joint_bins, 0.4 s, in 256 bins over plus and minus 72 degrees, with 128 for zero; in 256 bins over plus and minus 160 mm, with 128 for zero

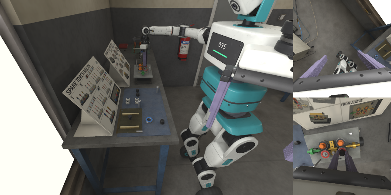R joints 56 83 -54 87 -94 92 24, 403 -552 114, 0 0 -100, -37 -93 0, 23. L joints 156 79 -121 117 -63 114 -89, 306 378 323, 0 0 -100, 76 -65 0, 128. Torso joints 382. Base. Camera 532 523 542, -11 -80 -59, -99 13 1

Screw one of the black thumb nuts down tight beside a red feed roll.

126 128 130 128 128 128 207 34 128 128 128 128 128 128 128 255 128 128 128 128
